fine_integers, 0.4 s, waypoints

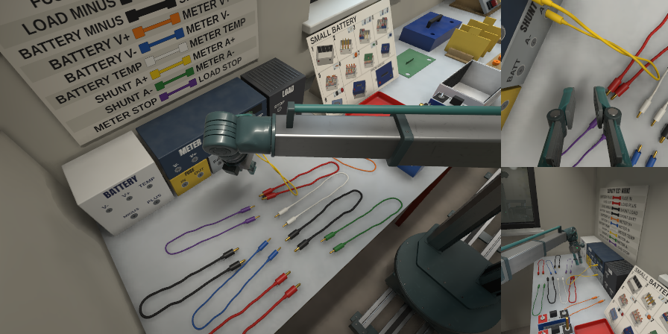R 615 -617 112, -32 -18 -93, -50 87 0, 23. Base. Camera 850 -234 700, -33 -51 -80, -79 61 -6
61466,-61673,11181,7207,-26791,1352,2314,0,0,0

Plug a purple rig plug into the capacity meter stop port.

66285,-57869,6681,-803,-27596,-190,2315,5,-4,-4
